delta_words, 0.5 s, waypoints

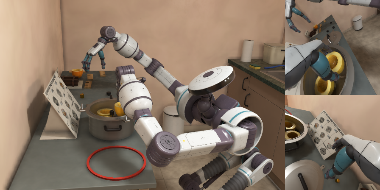R -295 485 1814, 0 100 0, -76 0 -65, 103, tips 21 -4 153, 34 119 155, 9 119 155. L -86 610 1477, 0 100 0, 28 0 -96, 89, tips 21 -9 153, 34 -119 156, 9 -117 154. Base. Camera 762, 1 34 94, 100 -4 0

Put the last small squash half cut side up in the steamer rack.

R right 0t500501500i500500500m500500500 L down 54 near 1 tipaway 0 close 14t502464495i499512502m500521498 B500500500
